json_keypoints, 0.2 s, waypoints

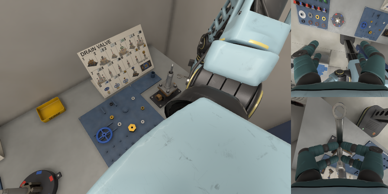R 173 -564 178, 0 1 -100, -37 93 1, 3, tips 19 -9 109, 19 10 109, -19 10 109, -19 -10 109. L 394 239 641, 0 0 -100, 0 -100 0, 100, tips 19 58 131, 19 -58 131, -19 -58 131, -19 58 131. Base. Head -52 58. Camera 95 -56 728, 33 -42 -85, -79 -61 0
{"right": {"points": [172.5, -565.3, 298.2, 176.8, -575.1, 178.1, 168.3, -553.5, 178.3], "thumb": [18.6, -9.3, 109.3], "index": [18.6, 10.1, 109.0], "middle": [-18.6, 10.3, 109.4], "ring": [-18.6, -9.7, 109.1]}, "left": {"points": [394.1, 239.5, 760.7, 393.8, 179.5, 640.7, 393.7, 299.4, 640.7], "thumb": [18.6, 58.0, 130.9], "index": [18.6, -58.2, 130.9], "middle": [-18.6, -58.2, 130.9], "ring": [-18.6, 58.0, 130.8]}, "base": [0.0, 0.0, 0.000], "head": [-0.910, 1.010]}

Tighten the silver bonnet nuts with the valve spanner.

{"right": {"points": [203.2, -600.6, 309.0, 210.8, -607.7, 189.0, 196.5, -592.9, 189.0], "thumb": [18.6, -5.5, 106.9], "index": [16.6, 4.1, 105.0], "middle": [-20.6, 4.8, 105.1], "ring": [-20.6, -3.8, 104.9]}, "left": {"points": [393.9, 239.1, 760.6, 393.7, 179.4, 640.6, 393.7, 298.9, 640.6], "thumb": [18.6, 58.2, 130.8], "index": [18.6, -57.8, 130.8], "middle": [-18.6, -57.8, 130.8], "ring": [-18.6, 57.6, 130.7]}, "base": [0.1, 0.0, 0.000]}
